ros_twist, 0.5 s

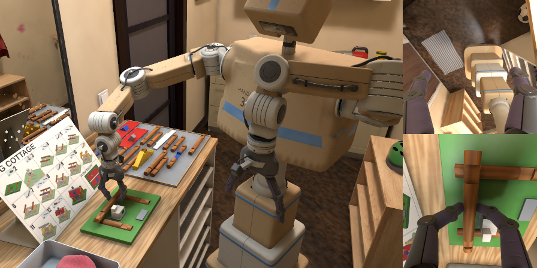R 427 -386 53, 2 0 -100, -45 89 -1, 16, tips 0 -16 146, 0 16 146. L 375 163 338, 0 0 -100, 0 -100 0, 126, tips 0 75 146, 0 -74 147. Base. Camera 908 481 841, -65 -60 -48, -69 72 3

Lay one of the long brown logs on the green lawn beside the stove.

right_twist: {linear: {x: 0.000, y: -0.002, z: -0.012}, angular: {x: 0.05, y: -0.03, z: 0.00}}
right_gripper: {position: 0.001}
right_thumb: {thumb_x: 0.000, thumb_y: 0.000, thumb_z: 0.000}
right_index: {index_x: 0.000, index_y: 0.000, index_z: 0.000}
left_twist: {linear: {x: 0.000, y: 0.000, z: 0.000}, angular: {x: 0.00, y: 0.00, z: 0.00}}
left_gripper: {position: 0.126}
left_thumb: {thumb_x: 0.000, thumb_y: 0.000, thumb_z: 0.000}
left_index: {index_x: 0.000, index_y: 0.000, index_z: 0.000}
cmd_vel: {linear: {x: 0.000, y: 0.000}, angular: {z: 0.000}}
